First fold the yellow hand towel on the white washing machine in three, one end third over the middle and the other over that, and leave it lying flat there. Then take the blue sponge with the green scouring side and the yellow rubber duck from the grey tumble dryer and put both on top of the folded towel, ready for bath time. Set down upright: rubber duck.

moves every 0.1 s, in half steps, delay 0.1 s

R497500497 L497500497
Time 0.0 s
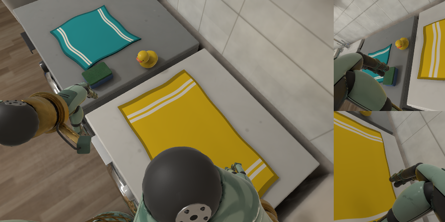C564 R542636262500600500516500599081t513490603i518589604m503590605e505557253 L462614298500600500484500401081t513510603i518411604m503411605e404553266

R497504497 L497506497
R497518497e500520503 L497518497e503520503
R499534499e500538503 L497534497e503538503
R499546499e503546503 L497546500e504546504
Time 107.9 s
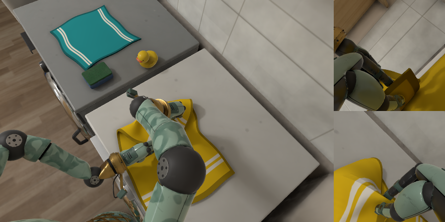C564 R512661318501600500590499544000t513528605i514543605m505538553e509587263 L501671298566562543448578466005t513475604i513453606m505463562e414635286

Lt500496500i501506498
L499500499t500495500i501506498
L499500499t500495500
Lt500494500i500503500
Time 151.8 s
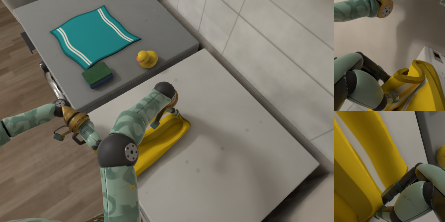C564 R514670328555583489449544574005t511522605i514542604m505537557e483601272 L467669293565571472453566559003t509471604i514449605m506463556e391640286

R502496491509500508500t501481499i499530499m500500502 L501496496515498513500t502523499i499478499
R502496491509500508500t500492499i500511498m500499503 L501496496515498513500t500509499i499493499m500500503
R501498493509500508500t500499500i500501500m500499502 L501496496515498513500t499501500
R503498494510502509500i500498500 L503496494518498513500i500502500
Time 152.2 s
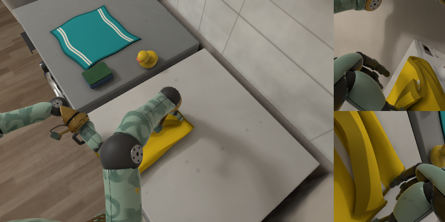C564 R515669328550586494446536576044t513501604i513578605m505537561e485597271 L467669293557580482446553565044t513499604i512422605m506463562e389635287

R504498493512502511500 L501498493519496515500t500499500
R502498491512500511500i500499500 L500498494519496515500
R502498491512500511500 L501498496521496516500
R502500491512500511500 L503498494521496516500
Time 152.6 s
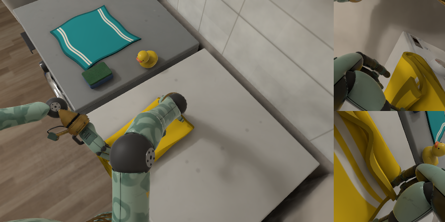C564 R515669327542591503444524579042t513502605i513577605m505536562e492592269 L467669293546589497438534571043t513498605i512423605m506463563e387626289

R502500491512500511500 L503498494519496515500
R501500493512502511500 L501498496519494515500
R501500493512502511500 L500498494519494515500
L500500494510498509500
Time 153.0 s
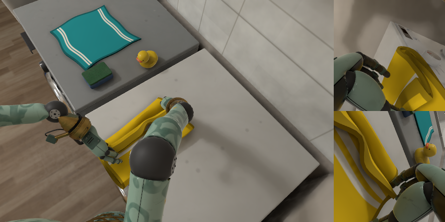C564 R515669327534593510443512581042t513502605i513577605m505536562e501589266 L467669293535593512432516572043t513498605i512423605m506463563e388618289

hold
hold
hold
hold
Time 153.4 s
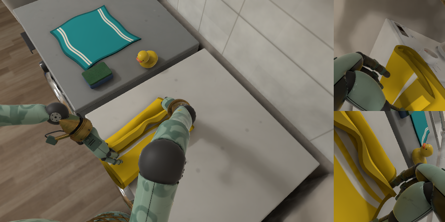C564 R515669327534593511443511582042t513502605i513577605m505536562e502589266 L468669293534593513432515572043t513498605i512423605m506463563e389617289

hold
R497500494
hold
R496500496
hold
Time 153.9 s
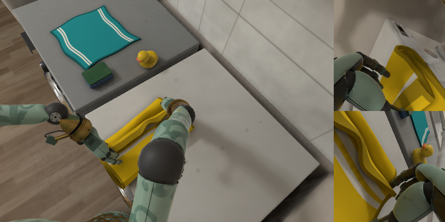C564 R515669327534593511443511582042t513502605i513577605m505536562e501588265 L468669292534593513432515572043t513498605i512423605m506463563e389617289

R498500496
Re506508503 L496492499501498501500e497506500
L483460501500484500500e480482495
R498500496501500501500 L471430506497470500500
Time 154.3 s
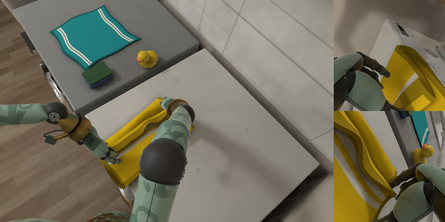C564 R515669327534593511443511582042t513502605i513577605m505536562e502588265 L467667293533593514431514571043t513498605i512423605m506463563e388617289

R490502499507500507500 L457434517496464502500
R483506504516502512500 L450456528493464502500
R482510505519502515500 L446472535492464500500
R483508506516502515500 L448480539490462502500
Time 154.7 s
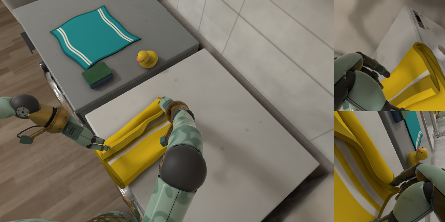C564 R512670328527594520443499582042t513502605i513577605m505536562e516591262 L456654299528594519413517546043t513498605i512423605m506463563e375606283

R485502511512502511500 L448484539492462503500
R479500514507504504500 L445486539492462503500
R472500515504504501500 L442486539490464502500
R470500516 L444486541490464502500
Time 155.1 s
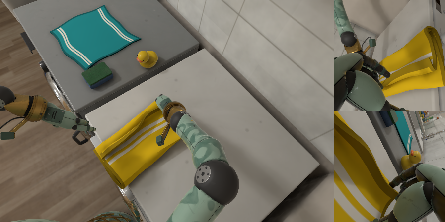C564 R509671332523594524446492584042t513502605i513577605m505536562e524597260 L445651307522596519404518521043t513498605i512423605m506463563e369604279

R470500516503502503500 L444486541492462503500
R471500517 L445486539492462503500
R471500511503504503500 L448484539492462503500
R466498507501504501500 L447484541492462503500
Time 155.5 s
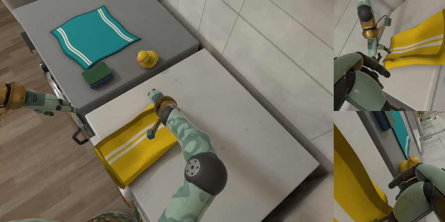C564 R502670336522594525447490584042t513502605i513577605m505536562e521600263 L433648317515597517402517492043t513498605i512423605m506463563e363602274

R465498506500504503500 L448484539490464502500
R466498504499504501500 L451486536490466502500e497502497
R479500500 L470492521496478502500e500502500
L490498505
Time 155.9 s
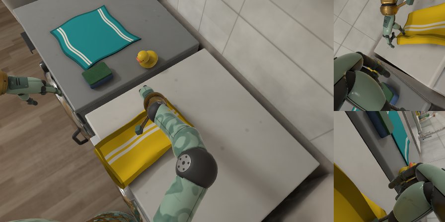C564 R495670339522595524450490586042t513502605i513577605m505536562e518601266 L422645326510599513407514466043t513498605i512423605m506463563e361601271

R500500494501500501500
hold
R501502493
hold
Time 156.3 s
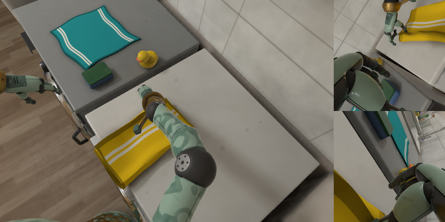C564 R495670339522595524450489586042t513502605i513577605m505536562e517601266 L421645326510599514408514464043t513498605i512423605m506463563e361601271

hold
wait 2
R503502494
R504502493
hold
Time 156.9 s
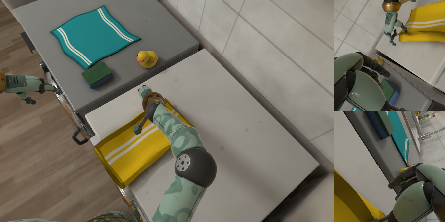C564 R495670339522595524450489586042t513502605i513577605m505536562e518601266 L421645326510599514408514464043t513498605i512423605m506463563e361601271

L503500497
hold
hold
R507478466489502506500t500498500i500502500e501472487
R514460434479504511500e521454465
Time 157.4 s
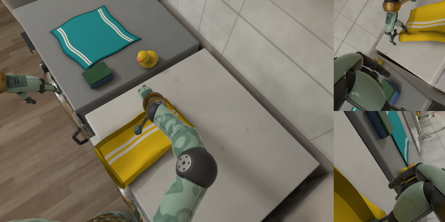C564 R495670338521595523450490586042t513502605i513577605m505536562e518598264 L421645326510599514408514464043t513498605i512423605m506463563e361601271

R516470414479504514500e536462454
R516494406481504512500e540478456
R516518412485504511500e534492466
R512536424488504508500e526504478
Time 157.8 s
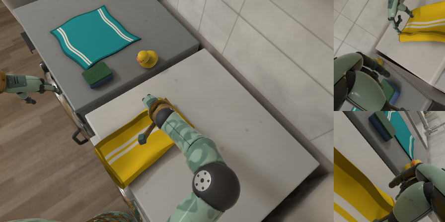C564 R499665320513599509454498589045t513500605i513578605m505536562e526591254 L421645326510599514408514465043t513498605i512423605m506463563e361601271

R503544449490502505500
R497544473 L500500497
R498528487
R498510493500500500500
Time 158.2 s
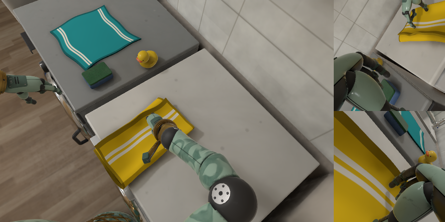C564 R500673312510599504455501589045t513500605i513578605m505536562e530595253 L422645326510599514408514464043t513498605i512423605m506463563e361601271

hold
hold
hold
hold
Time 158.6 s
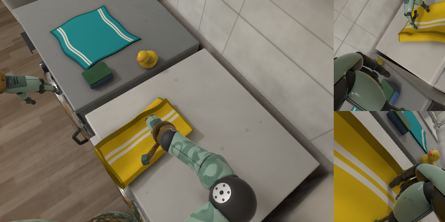C564 R500673311510599503455501589045t512500605i512579605m505536562e530596253 L421645326510599514408514464043t513498605i512423605m506463563e361601271

R503504497
R503504497t501501499
R503504497
hold
R503504497
R507504498
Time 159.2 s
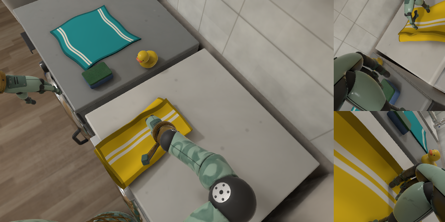C564 R500674311510599503455501589044t514501604i512579605m505536562e530596253 L421645326510599514408514464043t513498605i512423605m506463563e361601271

R514504499t499499500
R526504502
R537502504
R547500508t498499501
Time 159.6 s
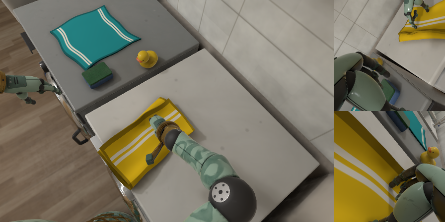C564 R504674312509600503455501589044t514501604i513579605m505536562e529594253 L421645326510599514408514464043t513498605i512423605m506463563e361601271

R551500509i501499501
R551502506
R550502505t498499500
R541502505
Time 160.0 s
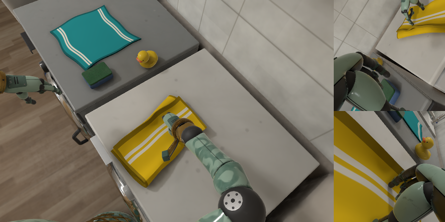C564 R514674314509600504455501589044t513500605i514578606m505536562e535599249 L421645326510599514408514464043t513498605i512423605m506463563e361601271

R530502503t500507500i500493500m500500499
R517502499t501517500i500484500m500500497
R507502498t501524499i500477499
Rt500518499i500483499m500500497
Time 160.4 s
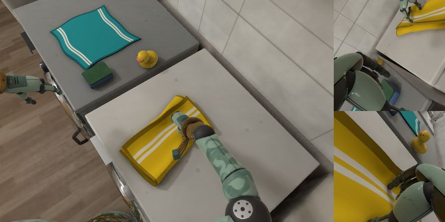C564 R519674315509599504455501589027t513512605i514567606m505536560e538604247 L422645326510599514408514464043t513498605i512423605m506463563e361601271

Rt500513497i500487497m500500497
Rt500509498i500491498
Rt500505499i500495499m500500497
Rt500501500i500499500
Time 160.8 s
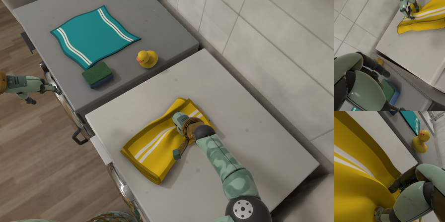C564 R520674315509599504455501589010t513524603i513555604m505536557e538604247 L422645326510599514408514464043t513498605i512423605m506463563e361601271

Rt500501500m500500498
Rm500501499
Rt500501500m500501500
Rt500496502i500505502m500500502 L500500497
R500500497t500482503i499518503m500499504
Rt500472501i499530500m500500505
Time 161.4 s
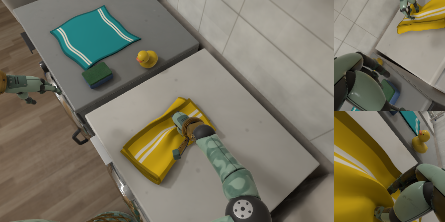C564 R520674315510599504455501589016t513520605i513560606m505537557e538604247 L422645326510599514408514464043t513498605i512423605m506463563e361601271

Rt500469498i500529498m500500505
Rt500472494i501526494
Ri501518494m500500502
Rt500493498i501511495
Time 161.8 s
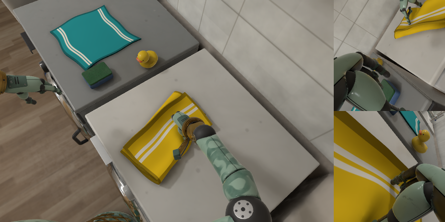C564 R520674315510599504455501589060t513490603i513589604m505537562e538604247 L422645326510599514408514464043t513498605i512423605m506463563e361601271

Rt500497499
Rt500499500
Rt499500500i500503499
Rt500501500i500501500
Ri499496502
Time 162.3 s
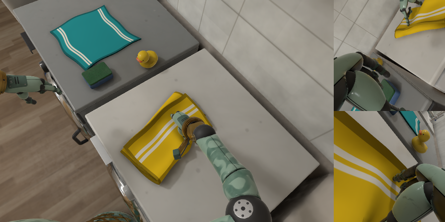C564 R520674315510599504455501589067t512486602i513595601m505537562e538604247 L422645326510599514408514464043t513498605i512423605m506463563e361601271

R498502496t500502501i499494503
R498504496t500502501
R500504494t500502501i500496501
R500506494
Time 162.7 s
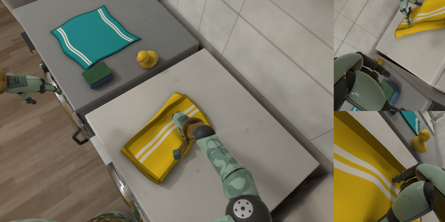C564 R520675315510599504455501589062t513489603i513590603m505537562e539604247 L422645326510599514408514464043t513498605i512423605m506463563e361601271

R500506494
hold
R503504494
hold
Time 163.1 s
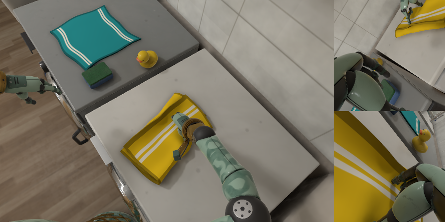C564 R520675315510599504455500589061t513489603i512589604m505537562e539604246 L421645326510599514408514464043t513498605i512423605m506463563e361601271

R501506493
Ri501500500
hold
hold
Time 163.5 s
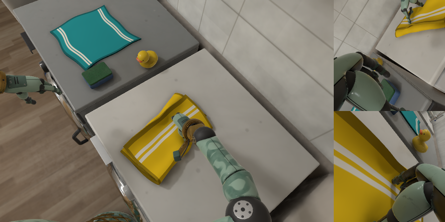C564 R520676315509599505455500589061t513489603i512589604m505537562e539605246 L421645326510599514408514464043t513498605i512423605m506463563e361601271

hold
R500464500501508511500 L503494506497486494500t500506500i500494500
R499428504504516522500t501501500 L505488513494474486500t500512499i500488499
R494430513506520529500 L505486513494470483500
R487448520506522529500t500499500 L503486511492468482500
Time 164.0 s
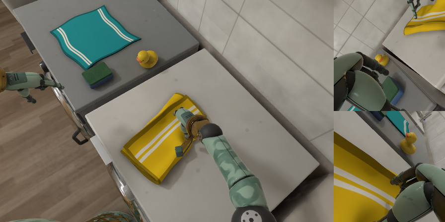C564 R519665317495600507464492593058t513490603i513586605m505537562e541603242 L423643328516598512416520450058t513508604i512413604m506463563e361599271

R483462528506522529500 L503486511492468482500t500503499
R482468532507522531500t499499500 L503488514494468483500
R482472532507522531500 L502488515494468483500
R480474531507522531500i499503499 L503486514494468483500
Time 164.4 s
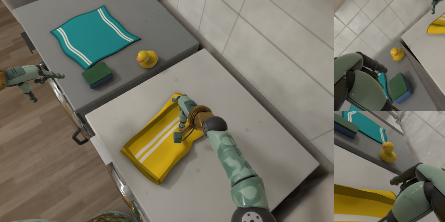C564 R515657324474596513484482597060t513489603i513586605m505537562e540604244 L424640332526596511434526430061t513511603i512411604m506463563e362596270

R480476531507522531500 L503486511494470483500
R481476529507522531500 L505486510495470482500
R481476529507522531500 L505488513495468482500
R480476531507522531500i500501500 L505488513492468482500
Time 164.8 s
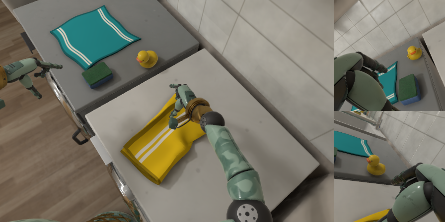C564 R511652331458588522502477597061t513489603i513588604m505537562e539605246 L425637335535593513453529417061t513511603i512411604m506463563e364591269

R480476531507522531500 L505488513492468482500
R479476529507522531500 L503488511494468483500
R479478529507522531500 L505488510494470483500
R479478529507522531500 L503486511492470482500
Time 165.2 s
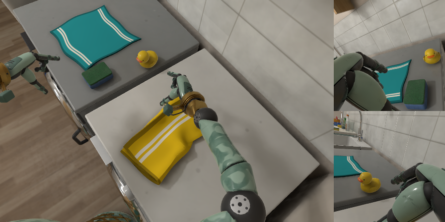C564 R506646340441573536527476593061t513489603i513588604m505537562e536605250 L427634339544588518481529406061t513511603i512411604m506463563e377578267

R479476529507522531500 L502486513492468482500
R479476529506522529500 L503488514494468483500
R479476529506522529500 L505488513494468483500
R476478529508522529500 L503488511494468483500
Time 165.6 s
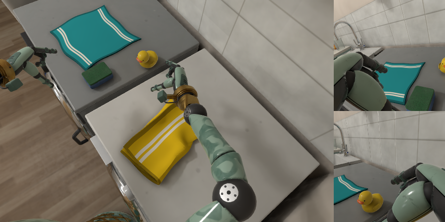C564 R502641347434558547545480587061t513489603i513588604m505537562e533604254 L428631342550584523505524403061t513511603i512411604m506463563e386574266

R476478529508524529500 L503488511494470483500
R476476529507522531500 L505488513494470483500
R476476529507522531500 L503488511494468483500
R476478529507522531500 L505488510492468482500
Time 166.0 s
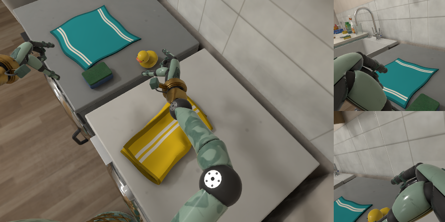C564 R497635355432537563565490576061t513489603i513588604m505537562e526603261 L429628346554577533534516407061t513511603i512411604m506463563e401571264

R476476529507522531500 L505486513492468482500
R476476529506522529500 L505488513492468485500
R476478529506522529500 L505488513492470485500
R477480528507520528500 L505488510494472483500
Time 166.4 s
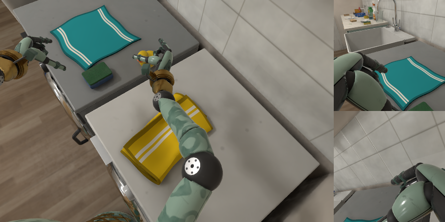C564 R493630362436521574576502565061t513489603i513588604m505537562e520603265 L431625350555573540554506416061t513511603i512411604m506463563e409571263

R485486516505514518500 L502492504497482489500
hold
R497498494
L498500496
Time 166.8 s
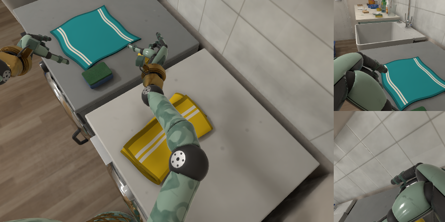C564 R491628366440512579580509559061t513489603i513588604m505537562e514604268 L431624351555571544563500422061t513511603i512411604m506463563e415572262

hold
hold
R499500499 L496502499
R497498500
L494500497
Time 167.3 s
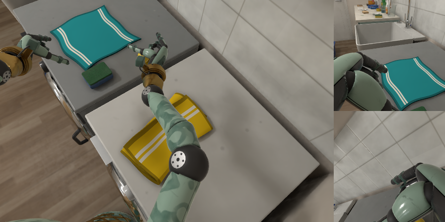C564 R491628366440512579580509559061t513489603i513588604m505537562e514604269 L431624351555571544563500422061t513511603i512411604m506463563e414572262

hold
hold
hold
Rt499501500i504503499m499499501 L500500497
Rt497508502i503503499m499501503
